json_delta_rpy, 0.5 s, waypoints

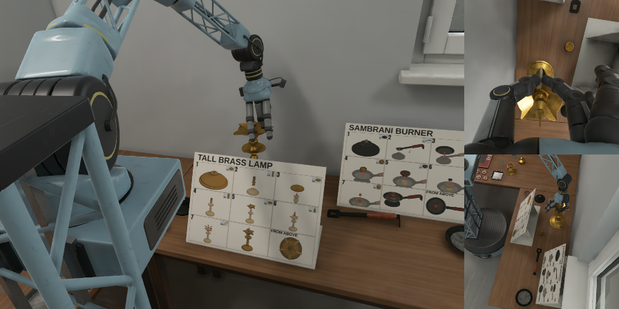R 829 -169 275, -2 -21 -98, -100 4 1, 0, tips 0 -14 175, 30 105 171, 0 9 178, -30 105 171. Camera -279 -336 805, 83 23 -50, 22 -97 -7

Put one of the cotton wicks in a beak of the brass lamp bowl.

{"arm": {"grip": 0.03, "thumb": {"thumb_x": 0.0, "thumb_y": -2.3, "thumb_z": 0.2}, "index": {"index_x": 0.0, "index_y": 0.1, "index_z": -0.1}, "middle": {"middle_x": 0.0, "middle_y": 2.2, "middle_z": -0.4}, "ring": {"ring_x": 0.0, "ring_y": -0.3, "ring_z": 0.2}}}
